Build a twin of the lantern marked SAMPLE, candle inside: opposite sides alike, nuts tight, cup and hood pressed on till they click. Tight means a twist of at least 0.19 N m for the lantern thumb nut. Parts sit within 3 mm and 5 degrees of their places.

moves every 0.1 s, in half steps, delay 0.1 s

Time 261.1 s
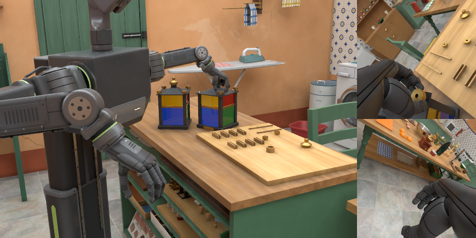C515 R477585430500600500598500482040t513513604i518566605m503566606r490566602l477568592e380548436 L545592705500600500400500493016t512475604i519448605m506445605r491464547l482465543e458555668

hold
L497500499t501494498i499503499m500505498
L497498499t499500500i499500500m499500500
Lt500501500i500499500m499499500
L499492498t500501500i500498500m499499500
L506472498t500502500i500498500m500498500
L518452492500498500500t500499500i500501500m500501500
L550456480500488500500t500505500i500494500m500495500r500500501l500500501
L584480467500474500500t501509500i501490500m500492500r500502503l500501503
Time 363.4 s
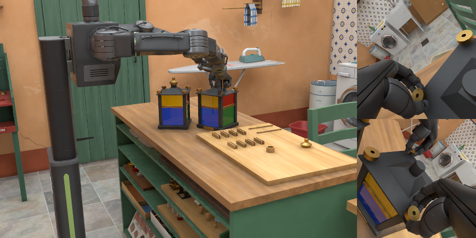C515 R545594706500600499555501583017t511524604i521554605m505554604r492534552l483533547e511528618 L542594750499600500410499456017t514476604i520447605m505446605r492466551l482467546e451524760

R498496501 Lr500500498l500499498
Rt506510498m500496499r500500498l500501498
Lt496491498r500499498
L499496503
Rr500501498l500501499
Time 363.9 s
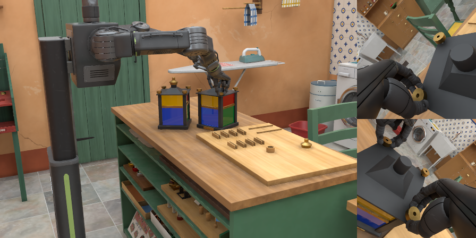C515 R545593706501600501575499566017t511524604i520554605m505554604r492534549l482534544e511527620 L542594750500600500402500481017t514477604i520448605m505446605r492466548l482466544e449525762

R496498501500524500500 L497498503500524500500t495490497m501503499r500499499l500499499
R496498501498562501500 L496498501501560502500
R497498503498594501500 L497498503500594500500
R497498503500614500500t507510497r500501499e475506586 L499498504500612500500
R497498503500610500500 L499498504497610497500
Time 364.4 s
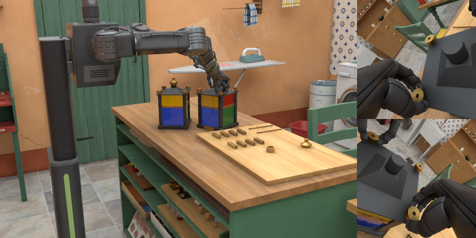C515 R545594706500600500593500538017t510524604i520553605m505554604r492535547l482535543e509528627 L542594750498600501401498513017t513477604i520448605m506446605r492465547l482465543e448531762

R497498503499578498500 L499498503496580495500
R496498501 Lt499489497i499508498m500504498r499499499
Rt504512497i499496499m500494498r499501500l500500499
hold
hold
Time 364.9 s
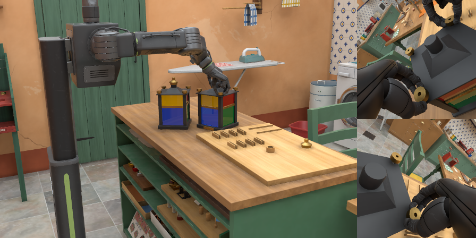C515 R545593707500600500600500498016t515524604i520552604m505555605r492536547l482535543e506528635 L542594751500600500415501553017t510476604i521445606m506447604r491464547l482465543e450537760

R497498497500502500500t501510497m499493497
hold
hold
R497498497500530500500 L497498497501530502500t500490498i498510497m500502500
R497498497500556500500e470504556 L499498496501556502500
R497498497500554500500t500510498 L499498496500554500500
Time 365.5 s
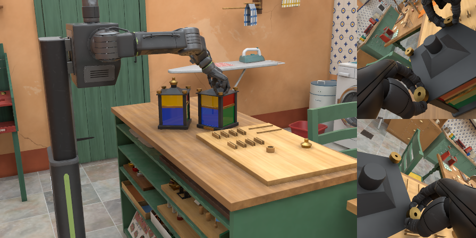C515 R545593707500600500600500494016t514525604i520552605m505555605r491536547l481535542e506529636 L542594751500600500417500555017t511476604i521446606m506447604r491464547l482465543e451537759

R497498497500536500500 L496498495t499493499i498508498m499500500
Lt502493498i498509497
Rt505511497 Lt503492498i498510497m500500499
Lt503491497m500502499
Li498511497
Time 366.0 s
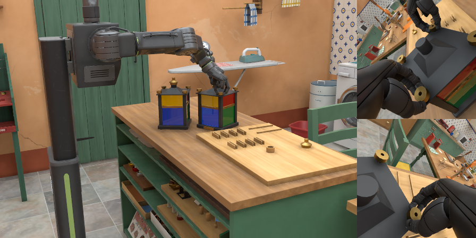C515 R545593707500600500595500470017t511524604i520552604m505556605r491536547l481535542e502529642 L543594751500600499432501573016t509475604i520446605m505448604r491464547l482465543e457539753

Rt502505499i499499500m500495498 Lt502495499i499505499m500501500
Rt499500500i500499500m501500500 Lt500500501i501500500m500499500
Rt500499500i500501500m500501500 Lt500501500i500499500m500498500
Rt500498500i500501500m500501500 Lt500501500i500498500m500498500
Rt500498500i500502500m499502500 Lt500502500i500498500m500497500
Rt500497500i500502500m500502500 Lt500503500i500497500m500497500
Rt501493500i500509500m500507500r500499503l501499502 L496498495500502500500t502508500i500493500m500492501r500501503l500501502
Ri499510500m501505500l501499504 Lt503507500l501502503
Rm501503500r500498506l500499503 Lt503505500m500494500r500502506l500502504
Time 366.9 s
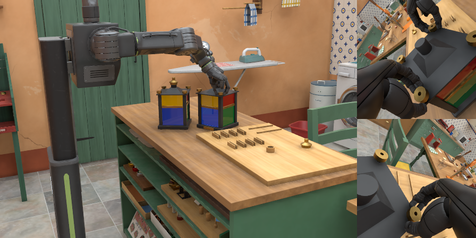C515 R544593707500600500595500470027t511520604i521557605m505561605r491536547l482535543e502529643 L542594751500600500432500573026t509480604i520440606m505443604r491464547l482465543e457539752

Rt501498500i499502500r500500503l500499505 Lt502502500m500497500r500500503
Rr500501503 Lr500500503
Rr500500502 Lt501500500l501500501
R499498496500478500500 L497496497502476499500r500500502l501500501
R499498496500438500500l501500501 L497496497503438501500l501500501e453480551
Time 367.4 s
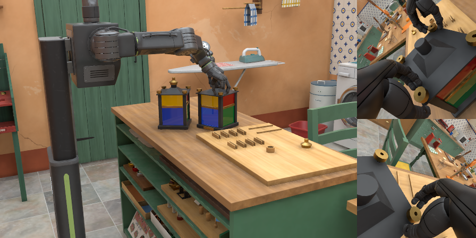C515 R544594707500600500595500470036t512515604i520564605m506564605r491535553l482533549e502529643 L542594751500600499433500574036t512485604i520436606m505437605r491465553l482467547e457539752

R499498496500402500500r500500501 L495496497502402499500l500500501
R496496495502384499500 L494498494499384498500r500500501l500500502e451430551
R496498495502380499500r500499501e536502404 L493498492497380497500
R498496494502386499500 L495498491496388495500r500501501
R500498494503400501500 L496498495497404497500
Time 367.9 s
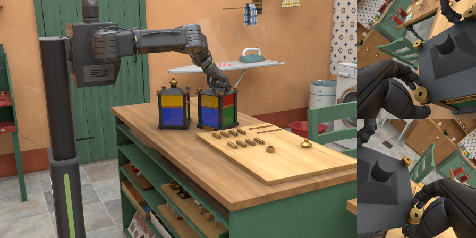C515 R544593707500600499596500528036t513515604i520564605m506564605r491534555l482533550e509526629 L542594751499600502403498523036t512485604i520436606m505436605r491465555l482467550e449530762

R501496496502424499500 L499496496499426496500
R499498498502454499500 L497496499499454498500
L497496499
hold
hold
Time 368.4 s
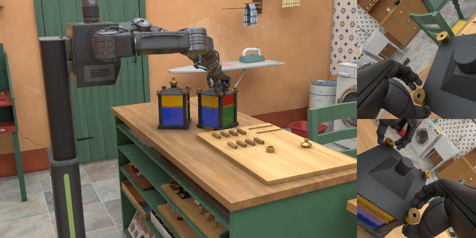C515 R545593707501600500571500570036t513515604i520564605m506564605r491534555l482533550e511528619 L542594751500600500403500475036t512485604i520436606m505436605r491466555l482467550e450521760

hold
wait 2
R499500496 L499500498
hold
R499500496 L501500497
hold
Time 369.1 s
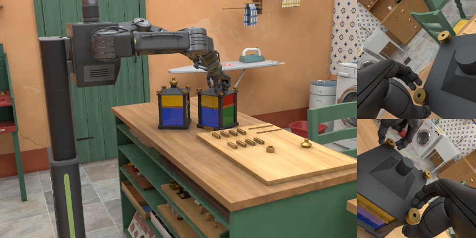C515 R545593707501600500571500571036t513515604i520564605m506564605r491534555l482533550e511528619 L542594751500600500403500474036t512485604i520436606m505436605r491466555l482467550e451522760

hold
hold
hold
R497498497t500503500i500496500m500496500 L492498496i500502499m500501500
R494498496t500505500i500498500m500498500 L491496497t500495500i499504499m500502500l500500499
Rt500502500m500498500 L491496497t500498500l501500500
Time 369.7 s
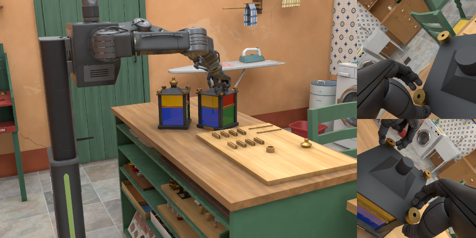C515 R545594707501600500571500571033t513516604i520562605m506562605r491534555l482533550e511528619 L542594751500600500403500474035t512485604i520438605m505437605r491466555l482467550e451522760

Rt500504500i500496500m500495500 Lt500496500i500504500m500504500
Rt500504500 Lt500496500i500504500m500504500
Ri500496500m500495500 Lm500504500
Rt500504500i500496500m500495500 Lt500496500i500504500m500504500
Rt500504500i500496500m500495500 Lt500496500i500504500m500504500
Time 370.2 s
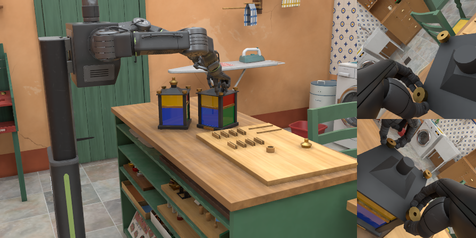C515 R545593706501600500571500570021t513522604i520557605m506556605r491534555l482533550e511528619 L542594751500600500403500474022t513478604i520444605m505443605r491466555l482467550e450521760

Rt500499500i500496500m500499500 Lt500496500i500502500m500504500
R497498497500506500500i500496500 L497498497500506500500t500501500i500498500m500504500
R497500497500536500500t500501500i500499500m500498499 L495498497500536500500t500498500i500501500m501500500
R497500497500572500500t500510498i500497499m499494498r500500499l500500499e491496543 L495500497500572500500t501491498i499506499m500503499r500500499l500500499
R497500497500600500500t501516496i499494498m499491497r500500497l500500498 L497498499500600500500t501486496i499508498m500506497r500500497l500500498
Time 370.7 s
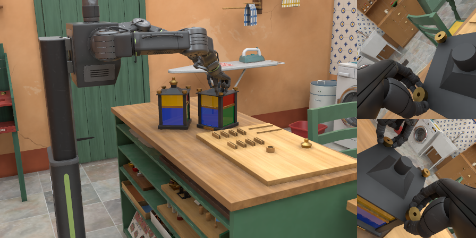C515 R545594707500600500577500563020t513522605i520554605m506556606r491534555l482533550e511528619 L542594751499600500401499484020t513477605i520444605m505445605r491466555l482467550e450522761

R497498497500614500500t502520493i499491497m499488495 L499496498499614498500t500490497i499507498
R497496497499612498500i498491497l501500498 L499496498499610496500t499489496i499507498m500507497l501500498
R497496497499580498500t506518494r500500498l501501498 L499498496497582497500t497487496i499508498r500500498l501500498
R497496497499546498500t508517494r500500498 Lt495484495i499509498m500506498r500500498
Rt510518494r500500498l500500498 Lt496483494i499510497m500506498r500500498l500500498
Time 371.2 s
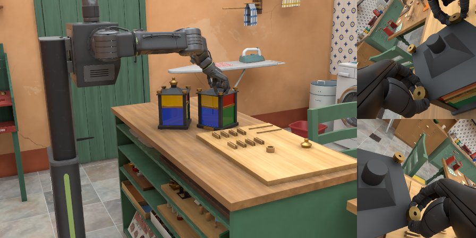C515 R545594707500600500600500499016t507525604i520553605m505554605r491534551l483533547e507529633 L542594751499600500414499551016t515475604i520445605m505448604r491466552l483467547e450535760

L496496493499506498500t496488497i499507498m500502500r500500498l500500498
Rt512518494r500500498l500500498 Lt496487496i499509497m500503499r500500498
Lt497485495m500504498r500499498l500499498
Lt498483494i499510497m500505498r500499498
R497496499500518500500t512518494i498491497r500501498l500501499e488500523 L496496495500518500500
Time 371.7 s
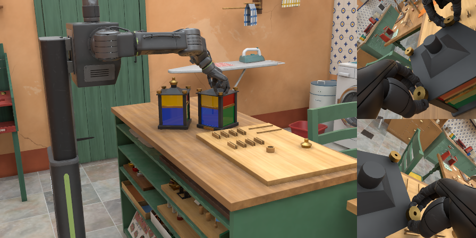C515 R545594706500600500600500496016t508525604i520553605m505554605r492534549l482533544e506529634 L542594751500600500415500553016t514475604i519445605m505448604r492466549l482467544e450535760

R497498499500548500500 L496496495501548502500r500499499l500499499
R497496499500556500500e468498565 L496498495500556500500t497483494r500499499
R496496499500542500500t513519494r500501499l500501499 L496498493500542500500
hold
Rt514519494r500501499
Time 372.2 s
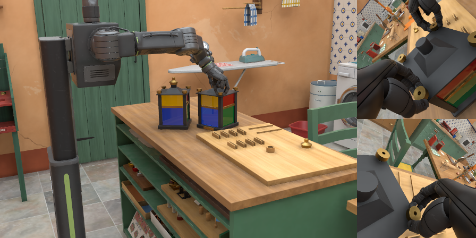C515 R545594707500600500596500471015t515526604i520553605m505555606r492535547l482535543e503528642 L542594751500600499431500573016t514475604i519444605m504448604r492465547l482465543e456538753

Rt505517494m499487495r500501500
hold
R496498495t502512496i499494498m500491497 Lt497488496i500508498m500502499r500499500
R498498494t501503499i500498499m501497499 Lt499497499i500502499m500501499r500499500
R500498494500492500500t501499500i500501500m501500500 L494496494500492500500t500501500i500499500m500499500r500501500
R502498493500454500500t501499500i500501500m500501500 L494498496502454499500t500501500i499499500m500499500r500501500
R500498494500414500500t501499500i500502500m500502500 L494498496502412499500t500501500i500498500m500498500
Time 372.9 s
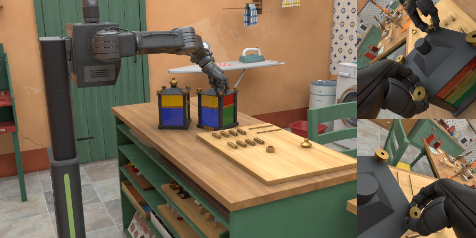C515 R545594707500600500596500471017t516525604i520553605m505556606r492536547l482535543e503528642 L542594751500600500431500573018t514476604i520443605m504448604r492464547l482465543e456538754

R500498494502388499500t500498500i500503500m500503500r500499500 L494498496500386500500t500502500i500497500m500497500
R498498494502380499500t498494500i500507500m500506500r500499501l500500501 L496496493499380496500t500506500i500493500m500492500r500500501l500500501
R498498494502382499500t496490499i500508500m500506499r500499504l500499503 L498496492496384495500t499507500i500492500m501490500r500501503l500501503e492430509
R499498496502396499500t496492499r500499503l501497503 L498498492498400494500t499506500i500495500m501493501e508438493
R499496496502416499500t497496500r500499506l500499503 L498498494497418497500i501499500r500501506l501501504e516456484
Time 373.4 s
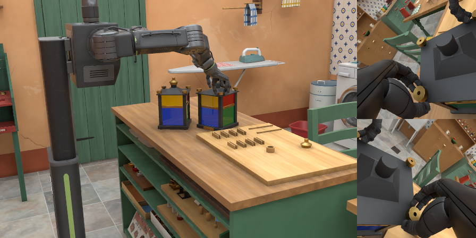C515 R545594706500600499592500538030t516518604i520560605m505562606r492535549l481535544e509526626 L542594751499600501401498512031t514482604i519436605m504439604r492465549l482466544e448529762

R499496498502446499500e507510468 L497496497499446498500i501502500
Rt499501500l500500501 Lt499501500i500502500l500500503
R497498499502488499500t500501500r500500502l500500501 Li500501500
Rt500501500l501500501 Lr500500501
Rl501500501 Ll500500501
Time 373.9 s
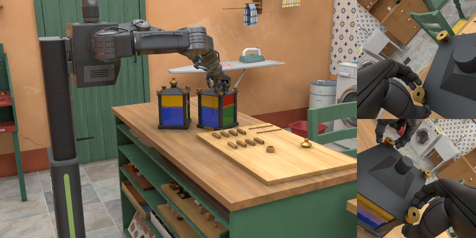C515 R545593706501600500571499570036t513515604i520563605m505564605r492534555l482533547e511527619 L542594751500600500403500475036t513485604i520436605m505436605r492466554l482467549e449523761

Rl501499503 Li500501500m500501500
Rt500501500 Lt500499500
R496498495t500508499i499496500m500496499r500500499l500500501 L499498496t501492499i500505499m500504499r500500499
Rt500502500i500498500m500498500r499500500 Lt500498500i500503500m500503500r500500501
Rt500503500i500496500m500496500 Lt500496500i500505500m500505500
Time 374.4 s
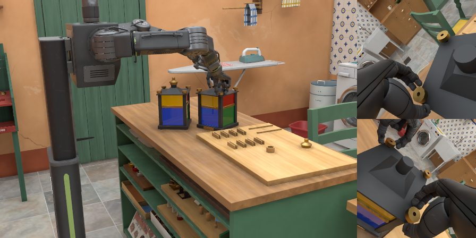C515 R545593706501600500571499571029t513519604i520561605m505561604r492534555l482533550e511527619 L542593750500600500403500474028t513481604i520440605m505439605r492467555l482467550e450523761

Rt500502501i500496501m500496501 Lt499498500i500504500m500504500r500500501
Ri500496500 Lt500497500i500505500m500505500
Rt500503500i500495500m500495500r501500500 Lt500497500i500505500m500505500
Rt499505500i500494500m500495500 Lt500497500i500504500m500505500
Rm500495500 Li500499500m500505500
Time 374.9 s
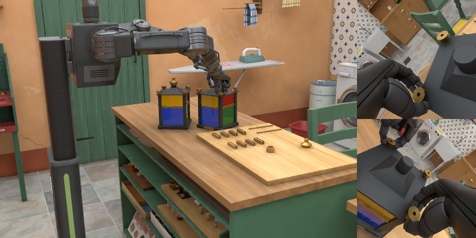C515 R545593706501600500571499571021t513522605i520555606m505555605r492534555l482533550e511527619 L542593750500600500403500474020t513478604i520445606m505445605r492467556l482467550e450523761

Rt500499500i499500500m500495500 Lt500499500i500502499m500501499
Rt501507498i499496499m500497499 Lt501489497i499507498m500505497r500499498l501500499
Rt502518494i499491497m500493496r500500498l500500498 Lt502480493i498512496m500510495r500500497l501500498
Rt502524492i499487496m499490495 Lt502483495i498510498m500509497
Rt502519494i499490497m499492497r500500497l501500498 L497498497t502483495i498510497r500500498l500500498
R497498497501524502500t502519494i498490497m499492497l501501498 L497498497500522500500m499509497r500500498l500500498
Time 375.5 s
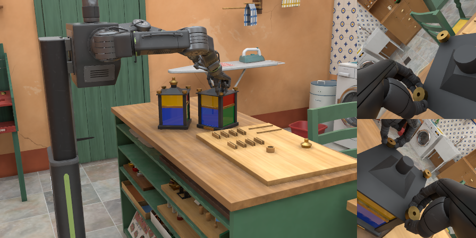C515 R545594706501600500571499571017t512524604i521553605m505553605r492534554l482533548e511527619 L542594751500600500403500474017t513476604i520446605m506447605r492466553l482467548e450523761

R497498497501558502500r500500498 L496500495500558500500t502482494i499511496m499509496r500500498
R497498497500590500500r500500498l500500498 L497498497500590500500r500500498l500500498
R499498496499610498500 L499498496500610500500t501480493i498513496m500510496r500500498
R499498496499618498500t505519494i498490497m500489496r499500498l500500498e472508591 L499496498499616498500t500478491i497514495m500512495r500500498l500499498
R498496494499594498500t507521492i498490496m500487494r499500498 L498498494497596497500t497478491i497515495r500500498
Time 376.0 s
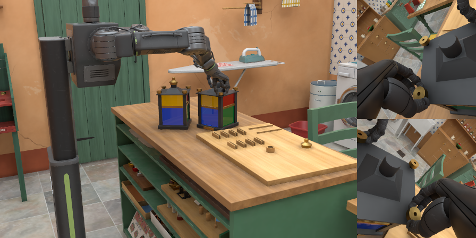C515 R545594707500600500595500530016t509525604i521552605m504554605r492534551l482533545e510527625 L542594751498600501402498521015t518474604i520445605m504449604r492466550l482467545e448528762

R498496494499558498500t509523491i497488495m500487494r500500498l500501498 L498498492496560495500t494480492m501508496l500499498
Rt510525490i497488495m500486493r500501498 Lt490486495i499513496m501504498r500499498
Rt512525490 Lt489483494i499514496m501504498l500499499
Rt513525490l500501499 Lt489480492i498515495m501506497
Rt514525490r500501499 Lt489478491m501508497r499499500
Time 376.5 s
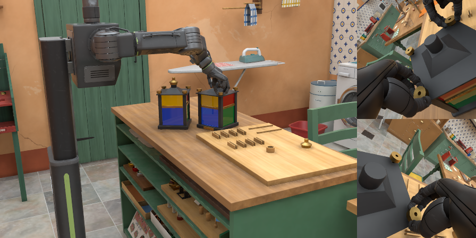C515 R545594707500600500600500497014t507526603i522550605m505554605r492534548l482534543e506528634 L542594751500600499415501552014t520475604i521446605m504449604r492466547l482465543e450536760

Lm501510495
R500496494500510500500 L499498496502510499500r499499500
R500496494500536500500t514524490i495487495m499485493r500501500 L499498498503536501500t491478490r500499499
R500498494500556500500e470504558 L499498496500556500500
R500498494500550500500 L497498497500550500500
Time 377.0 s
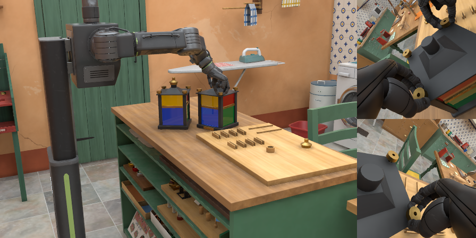C515 R545594707500600500599500487015t509526604i522552605m505554605r492535547l482535542e506529636 L542594750500600500420500560015t518475604i520447605m505448604r491464547l482465543e451537759

Rt513526489i496485494m500488494 Lt488477490i499512495m499509496
Rm500492496
Ri497483493m500494497
Lt488477490i498508497m501510496
Rt512523491i498484494m500494498 L500498500500502500500t493479492i498507498m500509496
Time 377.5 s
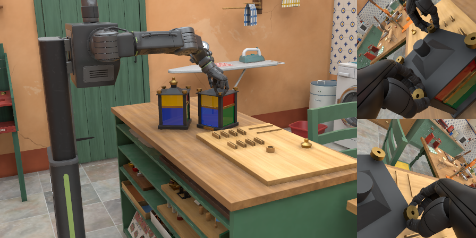C515 R545594705500600499595499470013t510525604i520554606m504549603r492536547l482535542e503529642 L542594750500600500432500573013t518475604i521450604m504448604r492464547l482465543e457539753

Rt506511497i498493498m500497499 Lt495491497i499503499m500504498
Rt500499500i499500500m500500499 L500498500t500501500i501500500m499500500
Rt500499500i499501500m500501500 Li500499500m500499500
Rt501499500i499502500m500502500 Lt499502500i500499500m500498500
Rt502499500i500502500m500502500 Lt498502500i500498500m500497500
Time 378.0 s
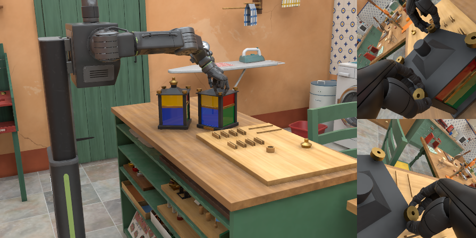C515 R545594706500600499595499469017t509523604i520555606m504550603r492536547l482535542e502529642 L542594750500600500432500574017t520477604i521447605m504447605r492464547l482465543e457539752

Rt502497500i500504500m500504500 Lt498503500i500497500m500496500
Rt503491500i500508500m501512501r500500503l500499503 Lt495508500i500490500m501492500r500500503l500502502
Rt503491500m501513501r500499503 Lt494509501i500489500m501493501r500501503l500501502
Rt502495500r500498506l500498505 Lt495505500i499493500r500502506l500502505
Rt501499500i500501499m501502500l500499502 Lt498501500i499498500m501497500r500500504l500501503
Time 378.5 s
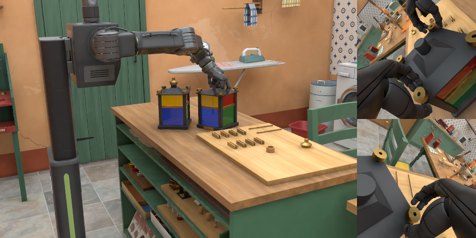C515 R545594706500600499595500470036t512514604i520563606m505563605r492535550l482534545e502529642 L542594751500600500433500574035t514486604i521437605m504438605r492465549l482466545e457539753

Rr500500503l500500501 Lt499499500r500500503l501502503
Rm500499501r500500502l500500501 Lr500500502l501501502
R499496496t500501500 L497496497l501500501
R499494496r500500502l501499503 L497494497t500499500r500501502l500499502
R498478494t500503500i500499500m500498499 L496476495t500497500i499501500m500501500
R499458492500498500500t500500501i500501500m500499499 L494456494500496500500t500499500i499500500m500500501r500500501
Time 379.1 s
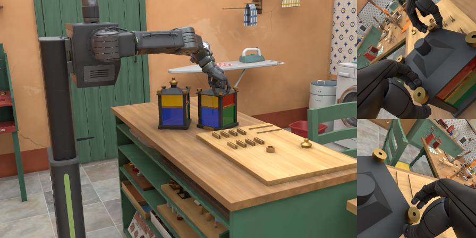C515 R545593706500600499595500470036t513515604i520564605m505564606r492534555l482533548e503528642 L542593751500600500433500574036t513485604i520436605m505436605r492466554l482468549e457539753

R503450489500488500500t500503500i500499500m500498499 L493448490500486500500t500497500i500501500m500501500
R505452484500474500500t499500500i500501500m500500501e514456466 L489452485500472500500t500501500
R510458480500460500500t500500499i500499501m500500501e517448455 L487460479500460500500t500501500m500501500
R515460476500454500500t500499500e518450446 L486466475500452500500
R517462474500450500500i500499500e519458441 L483468472499450498500
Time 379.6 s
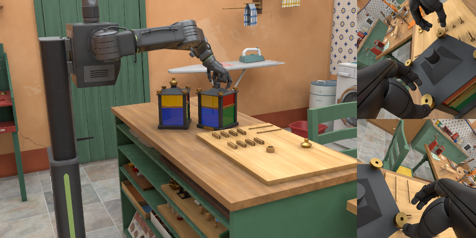C515 R546584704501600499599499484034t512516604i520564605m505563606r492534556l482533550e506518635 L541585749500600500422500562034t513484604i520437605m505437605r492466555l482467550e450532761

R517464474501450502500e518468438 L483468472499450498500
R517464474501450502500 L482468470497450499500
R517466474501450502500 L483468472498448501500
R517464474502450499500 L483468472498448501500
R514464472502450499500 L485468471500448500500
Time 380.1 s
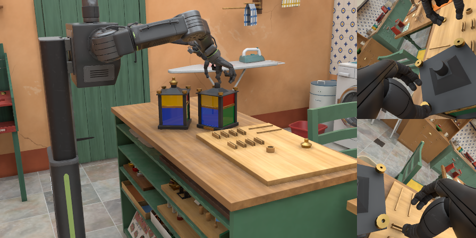C515 R550578700500600499598500519034t513516604i520563605m505563606r492534556l482533550e509513622 L538579744500600500405500531034t513484604i520437605m505437605r492466555l482467550e443523766

R514464472502450499500 L485468471500448500500
R515464474500450500500 L485468473500448500500
R517464474500450500500 L485468473500450500500
R517466474500450500500e504498455 L485468473499450498500
R515468476502454499500 L485466473499448498500
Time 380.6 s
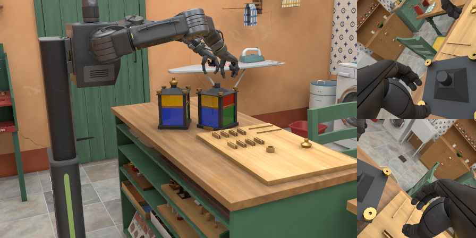C515 R553571695501600500587500549034t513516604i520563605m505563606r492534556l482533550e511512612 L536573739500600500400500499034t513484604i520437605m505437605r492466555l482467550e442516765

R514470479502458499500 L485468473500448500500
R509478482502470499500 L486470475500452500500
L486474477500456500500e522472476
L491480484500468500500e515480482
L493488490
